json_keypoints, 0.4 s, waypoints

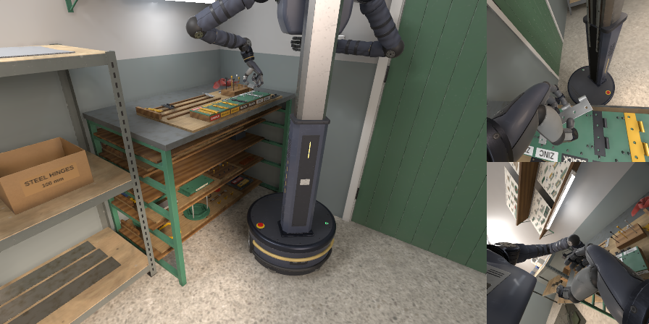R 235 -7 1221, -75 66 9, 66 75 -1, 45, tips 15 17 124, 21 77 125, 4 77 125, -12 78 122, -27 80 109. L 234 237 982, -16 31 -94, 21 94 27, 17, tips 17 -24 107, 17 -67 108, 6 -45 63, -10 -43 56, -22 -42 51. Base. Camera -1298 386 1314, 88 -6 -46, -6 -100 1
{"right": {"points": [325.3, -85.2, 1209.7, 213.9, -31.1, 1221.2, 256.7, 18.0, 1220.4], "thumb": [15.1, 16.6, 124.3], "index": [21.0, 76.9, 125.5], "middle": [4.0, 76.7, 125.2], "ring": [-12.4, 77.6, 121.7], "little": [-27.3, 79.8, 109.4]}, "left": {"points": [253.7, 199.9, 1094.3, 238.1, 254.6, 987.0, 230.3, 219.6, 976.7], "thumb": [17.0, -23.8, 107.4], "index": [17.1, -67.4, 108.0], "middle": [6.3, -44.6, 62.7], "ring": [-10.3, -42.6, 56.0], "little": [-22.0, -41.7, 50.8]}, "base": [0.0, 0.0, 0.000]}

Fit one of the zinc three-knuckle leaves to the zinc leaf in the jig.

{"right": {"points": [325.1, -85.2, 1209.7, 213.7, -31.2, 1221.2, 256.6, 18.0, 1220.4], "thumb": [15.1, 15.8, 124.4], "index": [21.0, 77.7, 125.6], "middle": [4.1, 76.4, 125.2], "ring": [-12.5, 77.4, 121.7], "little": [-27.3, 79.6, 109.4]}, "left": {"points": [295.7, 205.6, 1078.2, 274.6, 235.9, 963.5, 281.2, 214.8, 958.9], "thumb": [17.4, -31.0, 104.1], "index": [18.1, -59.9, 104.9], "middle": [6.3, -44.8, 63.3], "ring": [-10.6, -42.4, 55.8], "little": [-21.5, -41.3, 51.6]}}
